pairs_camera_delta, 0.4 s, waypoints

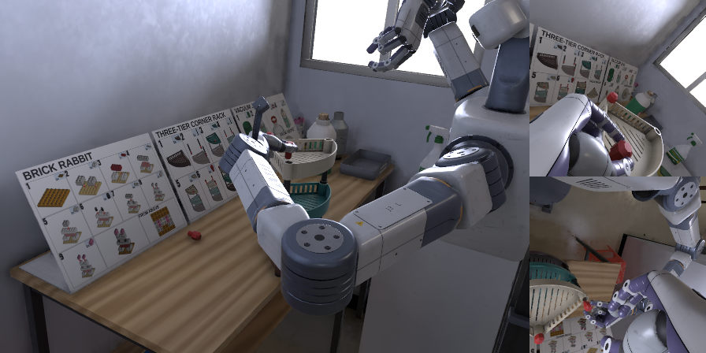R 236 -257 982, -72 38 58, 6 87 -49, 30, tips 15 24 124, 24 69 125, 6 70 125, -10 40 66, -22 39 60. L 51 -72 1053, 77 5 64, 59 32 -74, 11, tips 14 -27 124, 15 -61 126, 7 -45 62, -10 -43 55, -22 -42 50. Camera 659, 6 -93 -36

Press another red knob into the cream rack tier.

R: position x=+0 y=+0 z=+0 grip=+1 thumb thumb_x=+0 thumb_y=+0 thumb_z=+0 middle middle_x=+0 middle_y=+1 middle_z=+0 ring ring_x=+0 ring_y=+0 ring_z=+0 little little_x=+0 little_y=+0 little_z=+0 | L: position x=+1 y=+3 z=-1 rotation rx=-1.9 ry=+0.5 rz=-1.7 grip=-11 thumb thumb_x=+1 thumb_y=-14 thumb_z=-3 index index_x=+2 index_y=+14 index_z=-4 middle middle_x=+0 middle_y=+0 middle_z=+0 ring ring_x=+0 ring_y=+0 ring_z=+0 little little_x=+0 little_y=+0 little_z=+0
